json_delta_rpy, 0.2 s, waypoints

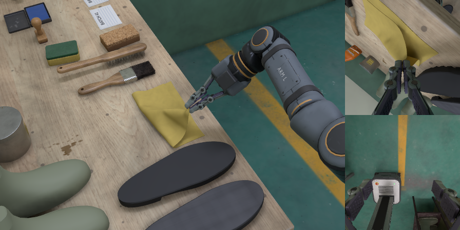R 641 -215 1015, 0 0 -100, 0 -100 0, 106. L 438 558 980, 26 67 -70, -75 -32 -58, 2. Camera -185 854 1694, 63 -24 -74, -41 -91 -6

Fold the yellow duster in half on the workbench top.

{"right": {"position": {"x": 0.2, "y": -0.1, "z": -0.1}, "rotation": {"roll": 0.1, "pitch": -0.1, "yaw": 0.0}}, "left": {"position": {"x": 6.1, "y": -19.1, "z": -1.6}, "grip": 0.00}}
